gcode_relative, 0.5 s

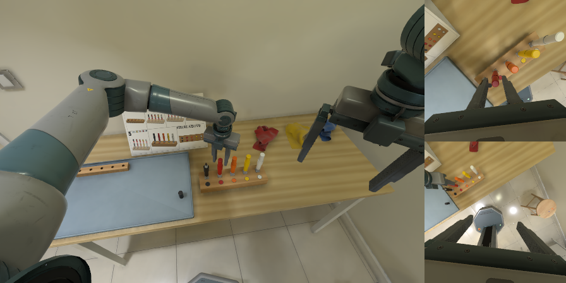R 394 -201 488, -1 0 -100, -34 -94 0, 128. L 600 68 168, 0 0 -100, -18 -98 0, 40. Base. Camera 134 14 815, 65 13 -75, 19 -98 0

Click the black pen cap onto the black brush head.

T1 G91 G1 X-0.2 Y-0.4 Z0.0
T2 G91 G1 X-28.1 Y36.0 Z39.8
